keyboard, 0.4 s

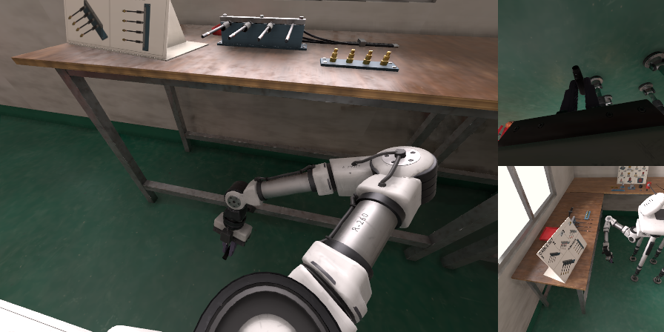R -68 629 226, -18 93 -33, 89 0 -46, 13. Base. Camera 906, 0 71 70, 100 0 0

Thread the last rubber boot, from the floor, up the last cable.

> a8 s21 q11 x6
